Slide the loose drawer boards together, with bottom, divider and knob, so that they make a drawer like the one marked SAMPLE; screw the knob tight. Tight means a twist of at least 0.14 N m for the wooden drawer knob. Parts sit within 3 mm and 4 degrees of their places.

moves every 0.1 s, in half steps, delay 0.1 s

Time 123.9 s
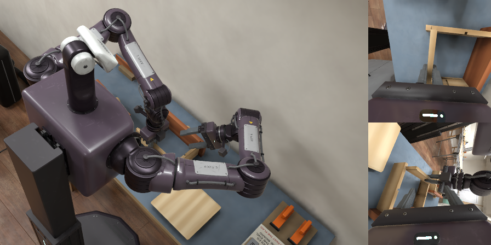C552 R538795460414550510450413505076e574729385 L508817466500600500570500571011e466715517

L497506500
L496512501
L497520500
L497532500
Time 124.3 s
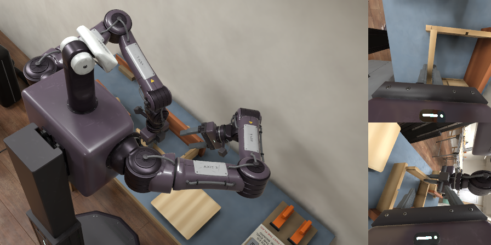C552 R538795460414550510450413505076e574729385 L508820466500600500570500571011e467715516

L497538500
L499540498
L497536500
L497522500
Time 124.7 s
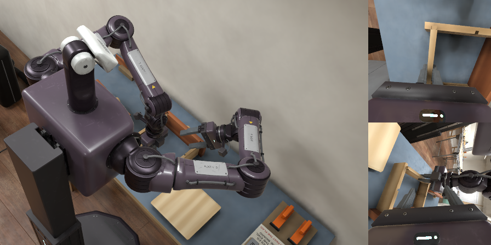C552 R538795460414550510450413505076e574729385 L508828466500600500570500571011e468721516

L497510500
hold
hold
L497500500500500500521
hold
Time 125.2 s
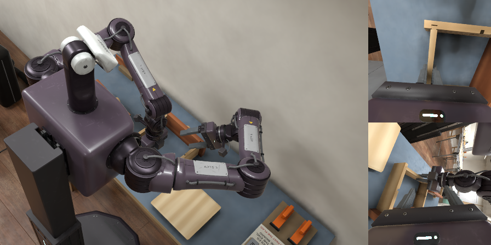C552 R538795460414550510450413505076e574729385 L508831466500600500570500571011e468723515

hold
hold
L497498500
hold
